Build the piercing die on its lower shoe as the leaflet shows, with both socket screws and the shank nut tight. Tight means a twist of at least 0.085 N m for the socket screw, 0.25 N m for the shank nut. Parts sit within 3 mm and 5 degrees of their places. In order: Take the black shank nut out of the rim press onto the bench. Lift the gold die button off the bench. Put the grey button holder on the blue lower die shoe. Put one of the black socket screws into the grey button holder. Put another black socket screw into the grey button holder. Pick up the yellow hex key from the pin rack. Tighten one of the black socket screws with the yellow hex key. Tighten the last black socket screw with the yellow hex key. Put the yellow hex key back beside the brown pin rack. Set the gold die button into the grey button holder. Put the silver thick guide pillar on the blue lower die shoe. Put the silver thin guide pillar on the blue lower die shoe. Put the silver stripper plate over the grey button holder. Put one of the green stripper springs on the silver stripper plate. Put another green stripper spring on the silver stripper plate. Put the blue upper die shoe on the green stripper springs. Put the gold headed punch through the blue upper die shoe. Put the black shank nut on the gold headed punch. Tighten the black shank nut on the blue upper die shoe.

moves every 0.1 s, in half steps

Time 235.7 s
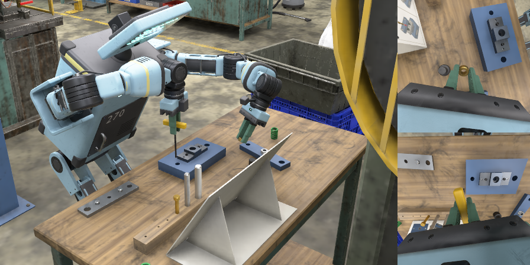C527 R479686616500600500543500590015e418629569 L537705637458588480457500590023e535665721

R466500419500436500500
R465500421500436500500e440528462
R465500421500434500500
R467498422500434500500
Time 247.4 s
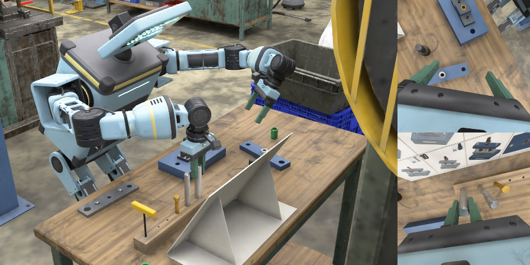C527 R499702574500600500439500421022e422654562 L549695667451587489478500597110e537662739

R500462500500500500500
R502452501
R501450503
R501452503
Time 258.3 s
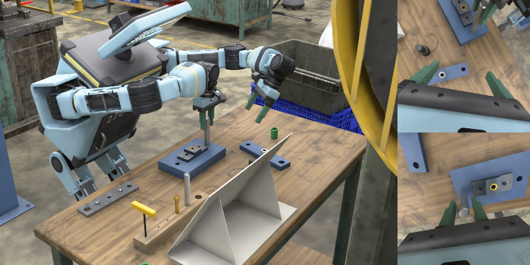C527 R507704662500600500439500421036e457647602 L549695667451587489478500597110e537662739

R500482500
R500460500
R500436496
R499422487
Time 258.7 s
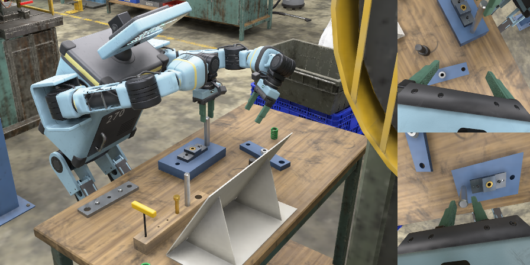C527 R507696662500600500439501421036e456643603 L549695667451587489478500597110e537662739

R492440456
R487472426e467484448
R486492408 Le500494500
R485498405
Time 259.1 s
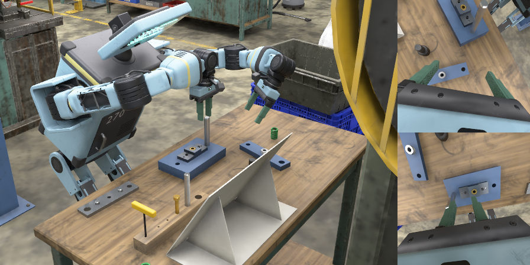C527 R504687645501600501439501421036e449639593 L549694667451587489478500597110e537662739

R485500410
R485504410
R486500408
R484500407
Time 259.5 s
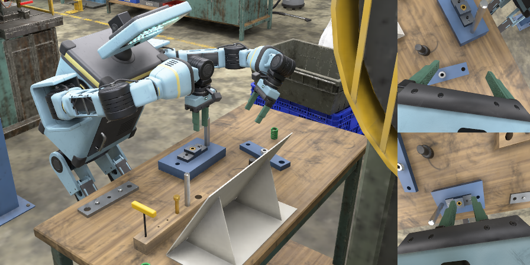C527 R501688627500600501439501421036e440641579 L549695667451587489478500597110e537661739

R485500410
R488500409499500502503
R487500410
R485500410500500500496
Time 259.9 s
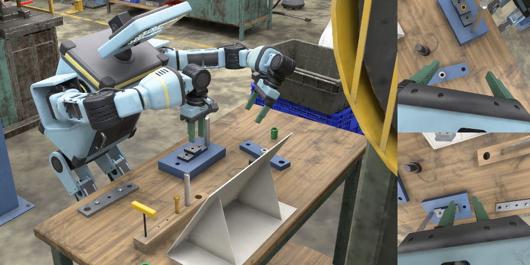C527 R497688605500600501439500421039e431644570 L549695667451587489478500597110e537661739

R485498410
R486498408e459500474
R485500410
R486500408
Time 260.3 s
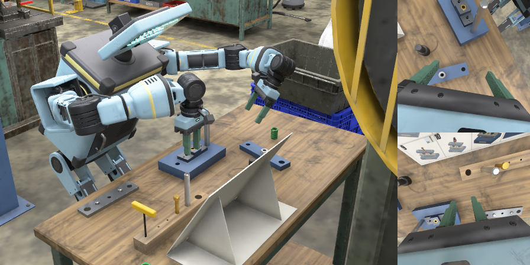C527 R494687584500600501439501421035e421645564 L549695667451587489478500597110e537662739

R486498408
R484504411
R489522422
R493542439
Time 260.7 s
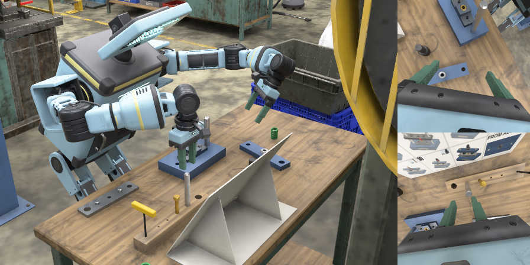C527 R491691566500600501439501421035e415648560 L549695667451587489478500597110e537662739

R495558465
R497560490
R500550500
R500532500
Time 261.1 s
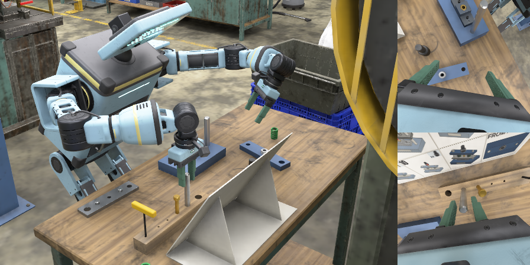C527 R490702563500600501439500421035e414654558 L549695667451587489478500597110e537662739

R500514500
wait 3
R500500500
hold
hold
R500500500500500500465
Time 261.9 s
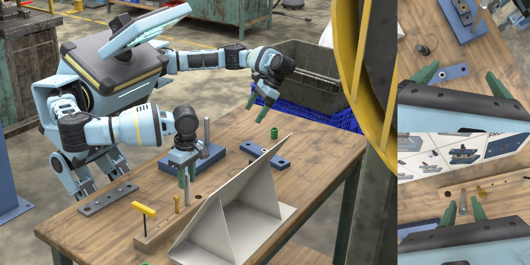C527 R490703563500600501439500421035e413655557 L549695667451587489478500597110e537662739

hold
hold
hold
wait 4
R500492500
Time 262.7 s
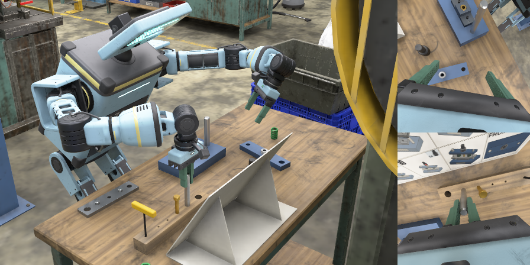C527 R490703563500600501439500421017e413655557 L549695667451587489478500597110e537662739

R500484500
R502472501e500480504
R502464501
R502456501
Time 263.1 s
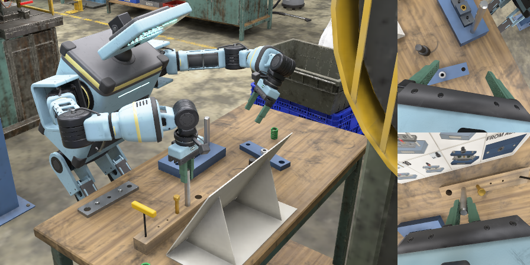C527 R490698563500600501439501421017e414652558 L549695667451587489478500597110e537661739

R499456502
R499454502
R498458510
R492472540
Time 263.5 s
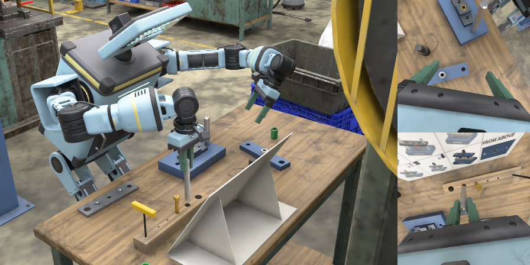C527 R490689564500600501439501421017e414648559 L549695667451587489478500597110e537662739

R488486571
R485494585
R485496589
R485498589e508486507
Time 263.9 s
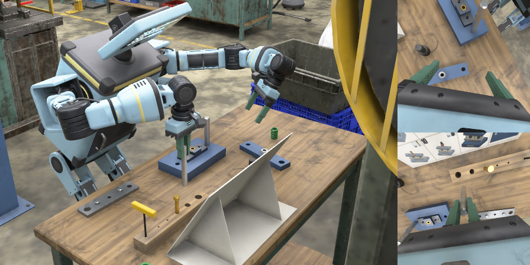C527 R487687581500600500439500421017e414646560 L549695667451587489478500597110e537662739

R485498589
R483498588
R483500588
R483500588
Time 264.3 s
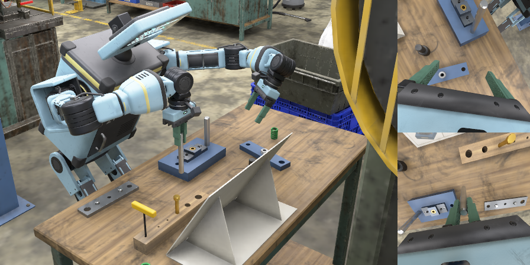C527 R484687601500600500439500421017e418644562 L549695667451587489478500597110e537662739

R486500587
R486498587500500500500e532480526
R487500585
R489512569
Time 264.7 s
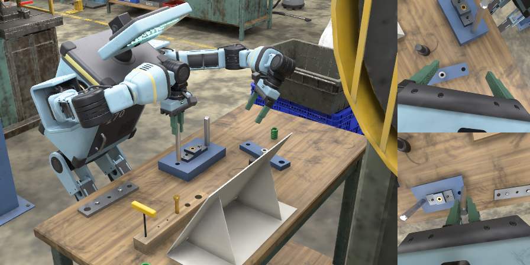C527 R481687620500600500439500421017e425640567 L549695667451587489478500597110e537662739

R493524549
R496528524
R499524508
R499514502
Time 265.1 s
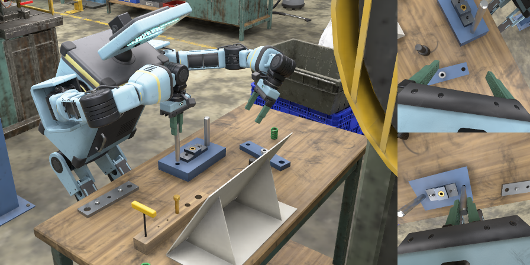C527 R480692627500600500439500421017e429642569 L549695667451587489478500597110e537662739

hold
hold
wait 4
R498502499
R498506499
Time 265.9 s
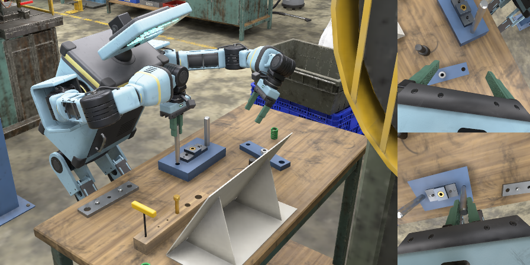C527 R480694627500600500439500421017e429643569 L549695667451587489478500597110e537662739

R498508499
R498508499
R500506500
R500506500
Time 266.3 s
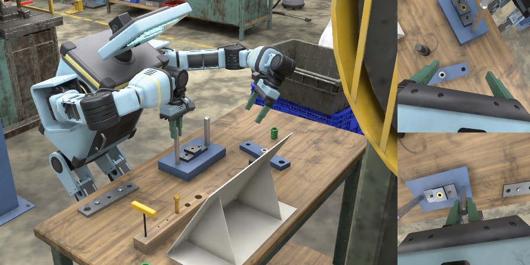C527 R480696627500600500439500421017e429644569 L549695667451587489478500597110e537662739

R500506500
R501508498
R501508498
R500506500
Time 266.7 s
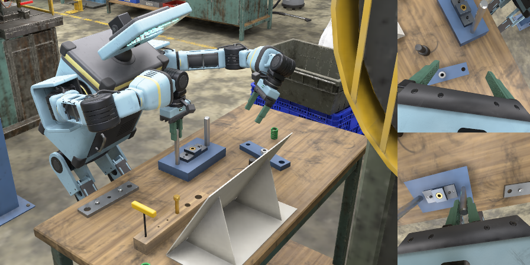C527 R480698627500600501439501421017e429645568 L549695667451587489478500597110e537662739

R500504500
hold
hold
hold
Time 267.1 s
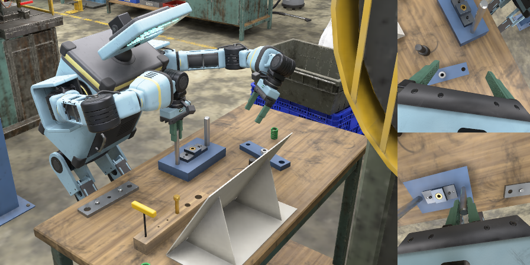C527 R480698627500600501439500421017e429645568 L549695667451587489478500597110e537662739

R498506499e498496499
R498514499
R501516498
R501516498
